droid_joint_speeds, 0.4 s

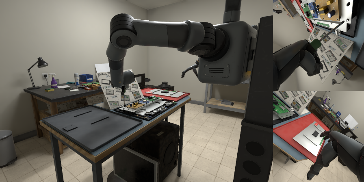R joints 80 120 -103 114 109 -29 -13, 469 -515 183, 0 0 -100, 98 21 0, 96, tips 17 -26 116, 31 121 114, 6 122 115, -20 122 111. L joints 76 77 -108 101 -64 -22 65, 656 203 182, 96 17 -20, -12 96 25, 0, tips 23 -35 94, 25 -44 67, 6 -39 65, -13 -36 58. Torso joints 728. Base. Camera -163 804 370, 70 -68 -22, -70 -72 -1

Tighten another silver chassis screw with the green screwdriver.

[0.00, 0.00, 0.00, 0.00, 0.00, 0.00, 0.00, 0.00, 0.000, 0.000, 0.000, 0.000, 0.000, 0.000, 0.000, 0.000, 0.000, 0.000, 0.000, 0.000, 0.12, -0.09, -0.27, 0.26, 1.10, -0.59, -0.83, 1.00, 0.000, 0.000, 0.000, 0.000, 0.000, 0.000, 0.000, 0.000, 0.000, 0.000, 0.000, 0.000, 0.000, 0.000, 0.000, 0.000]
